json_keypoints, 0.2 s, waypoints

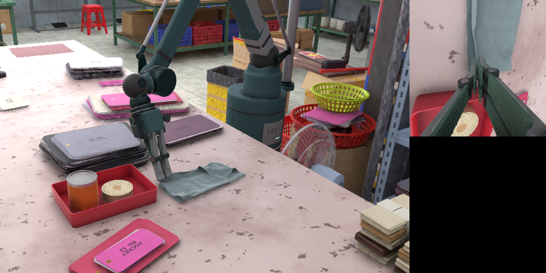R 385 -748 798, 45 8 -89, 88 14 46, 1. Camera 1522 -1387 1515, -74 53 -41, 57 82 3
{"arm": {"points": [330.2, -757.6, 904.7, 375.1, -749.9, 793.2, 393.9, -746.8, 803.0]}}

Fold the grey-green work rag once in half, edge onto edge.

{"arm": {"points": [326.9, -757.9, 898.1, 374.1, -750.0, 787.6, 391.5, -747.1, 797.0]}}
